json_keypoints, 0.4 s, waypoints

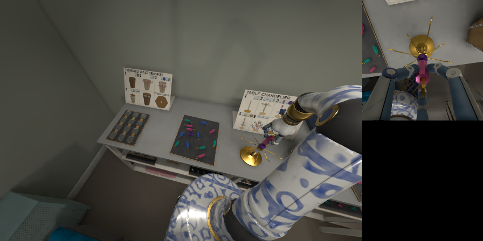R 464 -151 1053, -1 -2 -100, -53 -85 2, 21, tips 0 -18 146, 16 9 146, -17 10 146. Base. Head 20 52. Camera 11 177 1609, 58 21 -79, 34 -94 0
{"arm": {"points": [465.6, -148.6, 1172.5, 475.1, -133.5, 1052.0, 453.1, -168.5, 1053.0], "thumb": [0.0, -17.7, 145.6], "index": [16.0, 9.2, 146.1], "middle": [-17.5, 9.7, 145.9]}, "base": [0.0, 0.0, 0.000], "head": [0.348, 0.908]}

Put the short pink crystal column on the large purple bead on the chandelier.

{"arm": {"points": [465.2, -148.1, 1147.6, 470.7, -139.3, 1027.4, 456.7, -161.6, 1028.0], "thumb": [0.0, -13.2, 143.8], "index": [9.7, 6.0, 143.2], "middle": [-9.7, 6.2, 142.8]}, "base": [0.0, 0.2, 0.000]}
